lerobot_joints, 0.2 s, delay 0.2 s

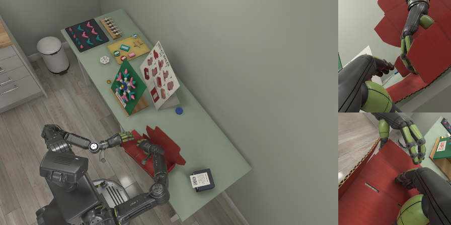R joints 98 11 -122 78 -35 39 113, 463 59 866, 1 2 -100, -21 98 1, 96, tips 15 -12 123, 22 106 124, 4 107 125, -13 107 122, -28 105 102. L joints -11 52 -38 130 118 40 -85, 407 175 861, 75 -18 -64, -63 14 -77, 96, tips 15 15 121, 21 -106 124, 4 -106 125, -12 -107 121, -28 -104 102. Torso joints 397. Base. Camera 171 -390 2444, 34 33 -88, 82 -57 10
{"right_j1.pos": 98.0, "right_j2.pos": 11.2, "right_j3.pos": -121.6, "right_j4.pos": 77.8, "right_j5.pos": -35.3, "right_j6.pos": 39.1, "right_j7.pos": 112.7, "right_grip.pos": 100, "right_thumb_x.pos": 14.8, "right_thumb_y.pos": -12.1, "right_thumb_z.pos": 122.9, "right_index_x.pos": 21.5, "right_index_y.pos": 105.6, "right_index_z.pos": 123.7, "right_middle_x.pos": 3.7, "right_middle_y.pos": 106.8, "right_middle_z.pos": 125.4, "right_ring_x.pos": -12.6, "right_ring_y.pos": 106.6, "right_ring_z.pos": 121.8, "right_little_x.pos": -28.3, "right_little_y.pos": 104.7, "right_little_z.pos": 102.1, "left_j1.pos": -10.9, "left_j2.pos": 52.4, "left_j3.pos": -37.6, "left_j4.pos": 129.7, "left_j5.pos": 118.3, "left_j6.pos": 39.5, "left_j7.pos": -84.7, "left_grip.pos": 100, "left_thumb_x.pos": 14.8, "left_thumb_y.pos": 14.5, "left_thumb_z.pos": 121.1, "left_index_x.pos": 20.7, "left_index_y.pos": -105.7, "left_index_z.pos": 124.2, "left_middle_x.pos": 3.8, "left_middle_y.pos": -106.2, "left_middle_z.pos": 125.4, "left_ring_x.pos": -12.0, "left_ring_y.pos": -107.2, "left_ring_z.pos": 121.5, "left_little_x.pos": -28.0, "left_little_y.pos": -104.2, "left_little_z.pos": 102.3, "t1.pos": 396.8, "forward.pos": 0.0, "left.pos": 0.0, "turn_left.pos": 0.0}

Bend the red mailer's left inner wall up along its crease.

{"right_j1.pos": 98.1, "right_j2.pos": 9.7, "right_j3.pos": -123.1, "right_j4.pos": 77.0, "right_j5.pos": -35.9, "right_j6.pos": 39.3, "right_j7.pos": 113.9, "right_grip.pos": 100, "right_thumb_x.pos": 14.8, "right_thumb_y.pos": -11.4, "right_thumb_z.pos": 123.5, "right_index_x.pos": 21.5, "right_index_y.pos": 105.0, "right_index_z.pos": 124.2, "right_middle_x.pos": 1.9, "right_middle_y.pos": 107.2, "right_middle_z.pos": 126.6, "right_ring_x.pos": -12.5, "right_ring_y.pos": 106.9, "right_ring_z.pos": 121.9, "right_little_x.pos": -28.0, "right_little_y.pos": 104.5, "right_little_z.pos": 102.2, "left_j1.pos": -10.3, "left_j2.pos": 53.0, "left_j3.pos": -37.4, "left_j4.pos": 130.2, "left_j5.pos": 119.7, "left_j6.pos": 39.5, "left_j7.pos": -85.3, "left_grip.pos": 100, "left_thumb_x.pos": 14.9, "left_thumb_y.pos": 15.6, "left_thumb_z.pos": 120.4, "left_index_x.pos": 20.7, "left_index_y.pos": -105.8, "left_index_z.pos": 124.5, "left_middle_x.pos": 3.9, "left_middle_y.pos": -105.9, "left_middle_z.pos": 125.3, "left_ring_x.pos": -12.0, "left_ring_y.pos": -107.2, "left_ring_z.pos": 121.5, "left_little_x.pos": -27.7, "left_little_y.pos": -104.8, "left_little_z.pos": 101.7, "t1.pos": 396.5, "forward.pos": 0.0, "left.pos": 0.0, "turn_left.pos": 0.0}
